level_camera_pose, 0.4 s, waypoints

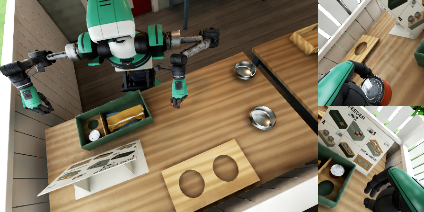R -623 664 330, 0 100 0, 30 0 -95, 6, tips 15 36 124, 24 58 125, 6 57 125, -10 40 66, -22 39 60. L 20 757 393, 1 100 0, 1 -1 100, 59, tips 15 -10 124, 24 -84 125, 6 -83 125, -11 -43 56, -22 -42 51. Base. Camera 1733, -9 90 43, 100 10 0
R344666333500600500530500405006t500500500i500500500m500500500r500500500l500500500 L505689348501600500501499600059t500500500i500500500m500500500r500500500l500500500 B500500500

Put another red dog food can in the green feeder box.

R344666332500600500530500405007t500500499i500500499m500501500 L469689342501600500516500599044t501479497i499511499m500511498l501500501
